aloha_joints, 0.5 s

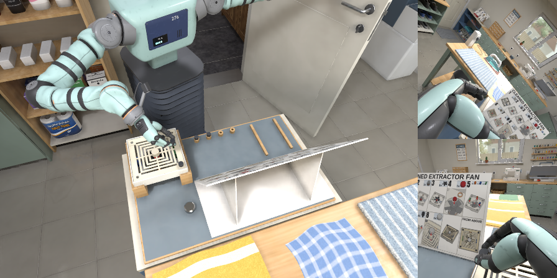R joints 41 75 -21 116 77 -62 104, 557 -248 1032, 27 66 -70, 93 -38 0, 3, tips 13 30 105, 13 53 105, 5 37 55. L joints 19 84 36 93 -88 83 -121, 467 415 1278, 31 -95 -10, -86 -32 40, 81, tips 13 10 103, 18 -89 104, 3 -89 105. Torso joints 220. Base. Camera 984 -410 1630, -49 34 -80, 58 82 -1
[0.339, 1.466, 0.623, 1.621, -1.530, 1.450, -2.111, 1.00, 0.013, 0.010, 0.103, 0.018, -0.089, 0.104, 0.003, -0.089, 0.105, 0.714, 1.306, -0.363, 2.033, 1.346, -1.075, 1.820, 0.04, 0.013, 0.030, 0.105, 0.013, 0.053, 0.105, 0.005, 0.037, 0.055, 0.220, 0.000, 0.000, 0.000]

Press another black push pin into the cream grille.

[0.340, 1.467, 0.621, 1.621, -1.530, 1.450, -2.111, 1.00, 0.013, 0.010, 0.103, 0.018, -0.089, 0.104, 0.003, -0.089, 0.105, 0.507, 1.462, -0.225, 1.839, 1.513, -0.869, 1.532, 0.01, 0.014, 0.038, 0.102, 0.014, 0.045, 0.103, 0.005, 0.037, 0.055, 0.220, 0.000, 0.000, 0.000]
